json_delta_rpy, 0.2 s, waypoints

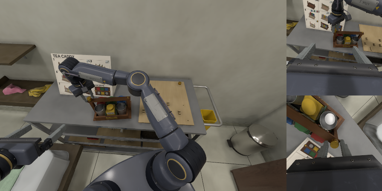R 557 103 154, 0 0 -100, -37 93 0, 34. L 318 214 322, 78 -33 -53, -39 -92 0, 110. Base. Camera 42 -29 691, 58 -25 -77, -39 -92 0

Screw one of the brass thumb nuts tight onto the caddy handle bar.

{"right": {"position": {"x": -0.5, "y": -0.2, "z": 0.0}, "rotation": {"roll": -0.2, "pitch": 0.0, "yaw": -0.5}, "grip": 0.19}, "left": {"position": {"x": 0.1, "y": 0.2, "z": -0.1}, "rotation": {"roll": 0.1, "pitch": 0.0, "yaw": 0.0}}, "base": {"forward": 0.2, "left": -0.8, "turn_left": 0.0}}
